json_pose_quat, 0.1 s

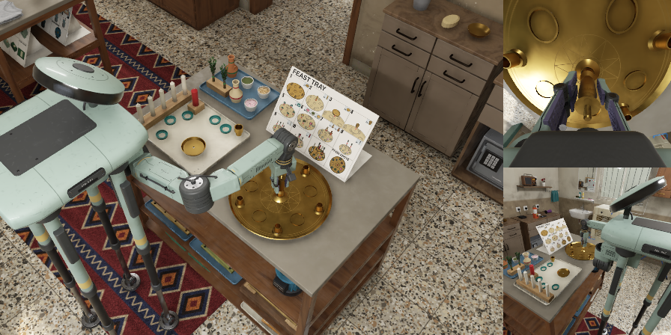R 590 -394 881, 0 0 -100, 92 -40 0, 34. Base. Camera -315 -1086 2377, 46 43 -78, 69 -73 1
{"arm": {"position": [0.590, -0.394, 0.881], "rotation": [0.001, -0.835, -0.550, 0.001], "gripper": 0.034}, "base": [0.000, 0.000, 0.000]}

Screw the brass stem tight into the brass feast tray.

{"arm": {"rotation": [0.001, -0.690, -0.724, 0.001]}}
